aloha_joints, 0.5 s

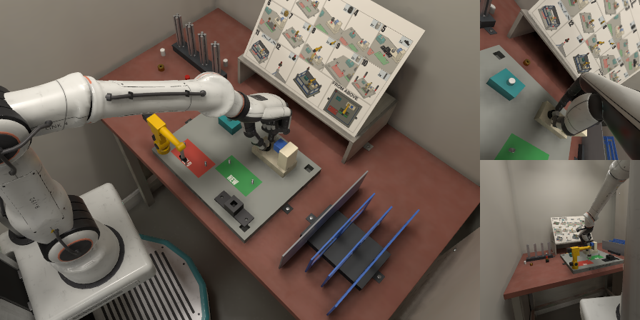R joints -3 -3 124 -27 24 -3, 599 4 82, 8 -27 -96, 98 21 2, 5, tips 21 47 177, 23 81 178, 10 64 90, -14 60 80, -31 59 72. Torso joints 425. Base. Camera 212 -477 956, 28 45 -85, 85 -52 0
[-0.061, -0.055, 2.156, -0.470, 0.414, -0.055, 0.03, 0.021, 0.047, 0.177, 0.023, 0.081, 0.178, 0.010, 0.064, 0.090, -0.014, 0.060, 0.080, -0.031, 0.059, 0.072, 0.425, 0.000, 0.000, 0.000]

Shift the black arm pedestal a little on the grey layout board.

[-0.018, -0.130, 2.154, -0.254, 0.488, -0.310, 0.21, 0.021, 0.031, 0.177, 0.021, 0.100, 0.178, 0.009, 0.062, 0.100, -0.014, 0.057, 0.092, -0.031, 0.056, 0.082, 0.425, 0.000, 0.000, 0.000]
